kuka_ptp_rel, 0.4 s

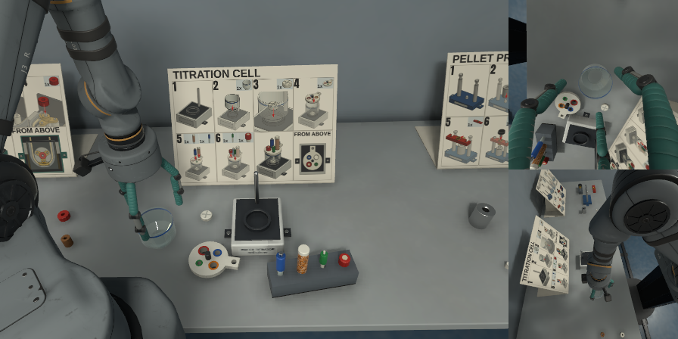R joints -42 56 40 135 -2 6 15, 435 40 107, 0 0 -100, 50 86 0, 107. Torso joints 907. Base. Camera -68 -196 702, 73 2 -69, 0 -100 -3

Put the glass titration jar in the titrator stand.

PTP_REL {A1 -1.30, A2 0.76, A3 7.32, A4 -2.85, A5 0.64, A6 -5.16, A7 2.49}
GRIP(97.6)
